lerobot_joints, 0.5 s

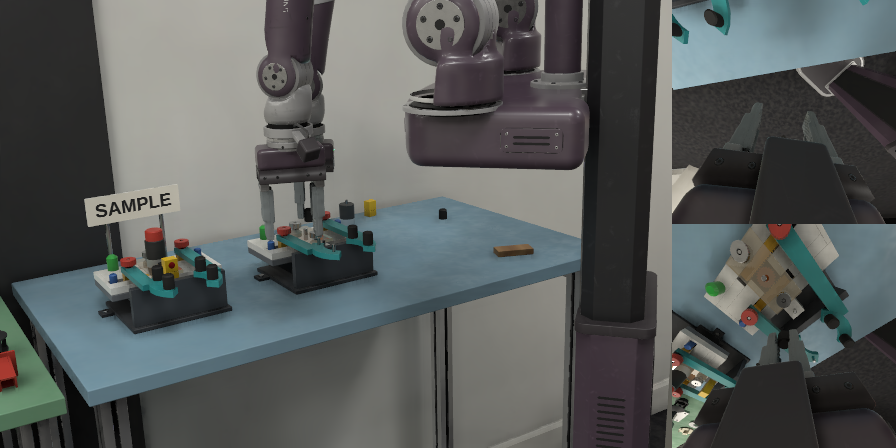R joints -21 33 40 96 -5 11 97, 379 -72 135, 1 -1 -100, -95 -31 -1, 17. L joints -2 2 62 108 0 8 -59, 299 182 180, 1 0 -100, -87 -50 -1, 60. Torso joints 905. Base. Camera -185 1296 527, 34 -90 -27, -94 -34 -5
{"right_j1.pos": -20.6, "right_j2.pos": 32.6, "right_j3.pos": 39.6, "right_j4.pos": 96.2, "right_j5.pos": -4.6, "right_j6.pos": 11.0, "right_j7.pos": 97.3, "right_grip.pos": 18, "left_j1.pos": -1.8, "left_j2.pos": 1.5, "left_j3.pos": 62.0, "left_j4.pos": 107.9, "left_j5.pos": 0.5, "left_j6.pos": 8.0, "left_j7.pos": -58.8, "left_grip.pos": 64, "t1.pos": 904.6, "forward.pos": 0.0, "left.pos": 0.0, "turn_left.pos": 0.0}

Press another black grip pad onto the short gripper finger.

{"right_j1.pos": -27.2, "right_j2.pos": 33.8, "right_j3.pos": 41.2, "right_j4.pos": 96.5, "right_j5.pos": -0.5, "right_j6.pos": 7.8, "right_j7.pos": 97.8, "right_grip.pos": 0, "left_j1.pos": -1.7, "left_j2.pos": 1.6, "left_j3.pos": 62.0, "left_j4.pos": 107.9, "left_j5.pos": 0.8, "left_j6.pos": 8.0, "left_j7.pos": -59.1, "left_grip.pos": 64, "t1.pos": 904.6, "forward.pos": 0.0, "left.pos": 0.0, "turn_left.pos": 0.0}
